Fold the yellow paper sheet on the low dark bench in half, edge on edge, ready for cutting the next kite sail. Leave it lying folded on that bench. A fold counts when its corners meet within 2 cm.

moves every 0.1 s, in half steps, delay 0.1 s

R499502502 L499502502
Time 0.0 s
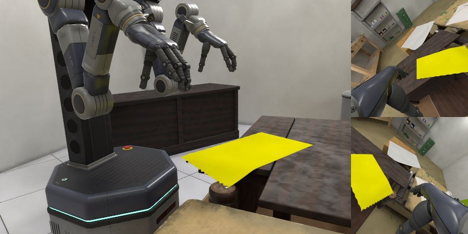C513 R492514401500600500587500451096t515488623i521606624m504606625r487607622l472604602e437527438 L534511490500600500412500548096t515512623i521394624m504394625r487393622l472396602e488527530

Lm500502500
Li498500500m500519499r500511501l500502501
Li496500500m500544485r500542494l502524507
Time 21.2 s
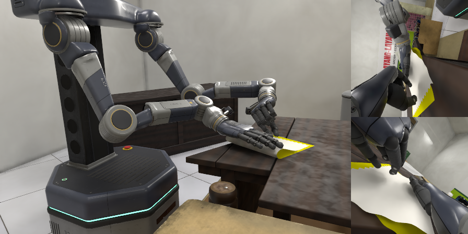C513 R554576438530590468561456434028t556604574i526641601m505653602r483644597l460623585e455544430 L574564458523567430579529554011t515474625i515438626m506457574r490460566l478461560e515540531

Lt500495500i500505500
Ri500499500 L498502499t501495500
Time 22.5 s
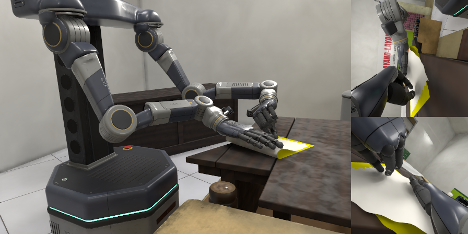C513 R554576438530590468561456434028t556604574i526641600m505653602r483644597l460623585e455544430 L576565457524567430579529554000t515463624i516443626m506456574r490460566l479461560e516539530

Ri500503496 L508500497
L504500497
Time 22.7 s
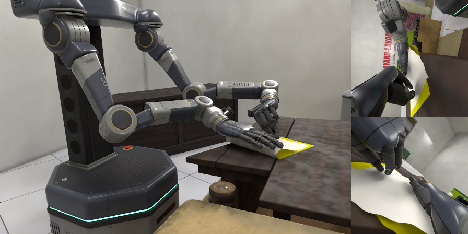C513 R554576438530590468561456434028t556604574i526639602m505653602r483644597l460623585e455544430 L577565457524567430579529554000t515463624i516443626m506456574r490460566l479461560e518538530

hold
hold
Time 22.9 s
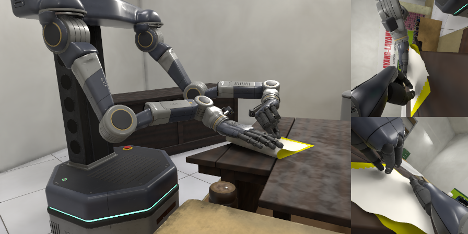C513 R554576438530590468561456434028t556604574i526641600m505653602r483644597l460623585e455544430 L577565457524567430579529554000t515463624i516443626m506456574r490460566l479461560e518538529

Ri500499500
Ri501502497
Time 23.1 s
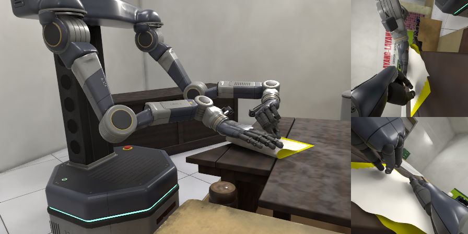C513 R554576438530590468561456434028t556604574i526640601m505653602r483644597l460623585e455544430 L577565457524567430579529554000t515463624i516443626m506456574r490460566l479461560e518538529

Ri501503496 L500502500
L500504500
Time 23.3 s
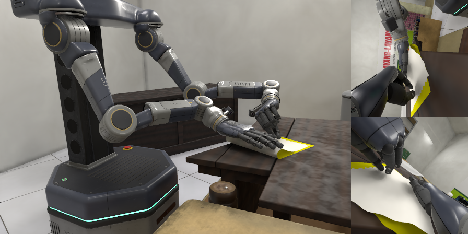C513 R554576438530590468561456434028t556604574i526640602m505653602r483644597l460623585e455544430 L577565457524567430579529554000t515463624i516443626m506456574r490460566l479461560e518538529

hold
L498502499
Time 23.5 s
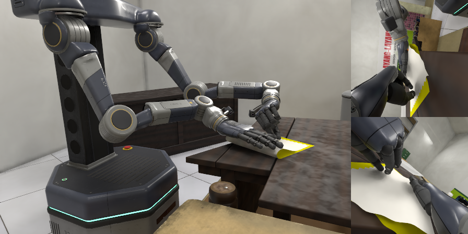C513 R554576438530590468561456434028t556604574i527640601m505653602r483644597l460623585e455544430 L577566457524567430579529554000t515463624i516443626m506456574r490460566l479461560e518538529

Ri500503496 L501502498
L506502496
L508500497
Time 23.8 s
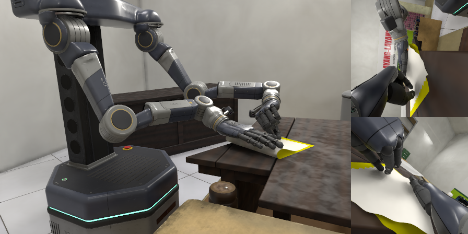C513 R554576438530590468561456434028t556604574i526640601m505653602r483644597l460623585e455544430 L578566456524567430579529554000t515462624i516443626m506456574r490460566l479461560e518537529

L508500497
L508500497
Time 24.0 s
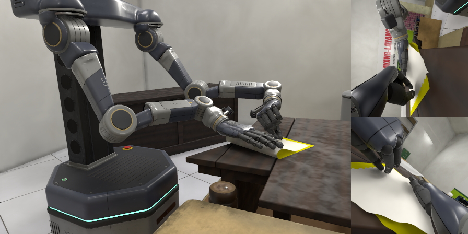C513 R554576438530590468561456434028t556604574i526641601m505653602r483644597l460623585e455544430 L579566456524567430579529554000t515462624i516443626m506456574r490460566l479461560e519536529

L506502496
hold
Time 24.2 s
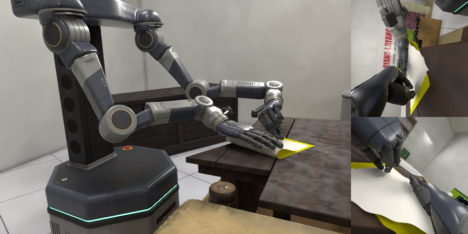C513 R554576438530590468561456434028t556604574i526641601m505653602r483644597l460623585e455544430 L580566456523567430579529554000t515462624i516443626m506456574r490460566l479461560e520535528

hold
L500500500
Lt501501500
hold
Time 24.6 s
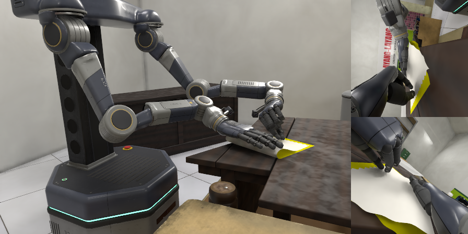C513 R554576438530590468561456434028t556604574i526641601m505653602r483644597l460623585e455544430 L580566456524567430579529554000t515462624i516443626m506456574r490460566l479461560e520535528

Ri500499500 L498502499
Ri500503496 L498504499
hold
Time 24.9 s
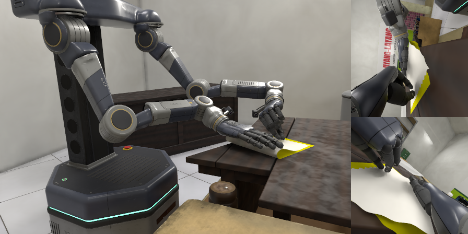C513 R554576438530590468561456434028t556604574i526639602m505653602r483644597l460623585e455544430 L580566456524567430579529554000t515462624i516443626m506456574r490460566l479461560e520535528

L500506500
L501506498
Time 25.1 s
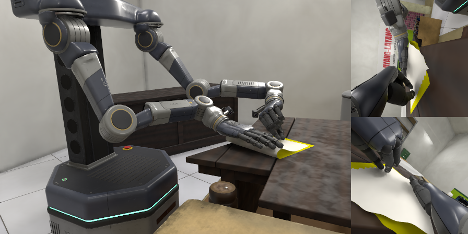C513 R554576438530590468561456434028t556604574i526640601m505653602r483644597l460623585e455543430 L580566456524567430579529554000t514462624i516443626m506456574r490460566l479461560e521535528

L502504496
L503504495t502503501
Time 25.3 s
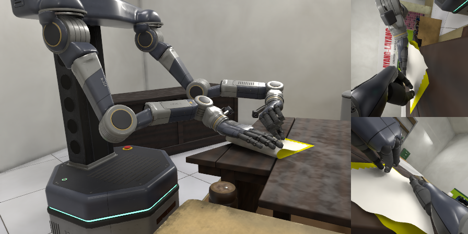C513 R554576438530590468561456434028t556604574i526641601m505653602r483644597l460623585e455544430 L580566456524567430579529554000t514461624i516443626m506456574r490460566l479461560e521535528

Ri500499500 L505506494
Ri501503496 L504506496
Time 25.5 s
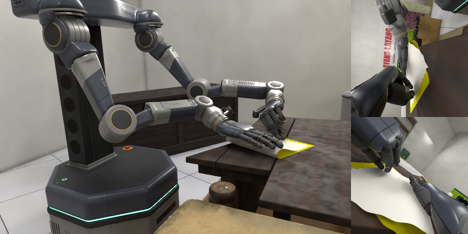C513 R554576438530590468561456434028t556604574i526641601m505653602r483644597l460623585e455544430 L581566455524567430579529554000t514461624i516443626m506456574r490460566l479461560e522534528

L504504496t502504502
L504504496
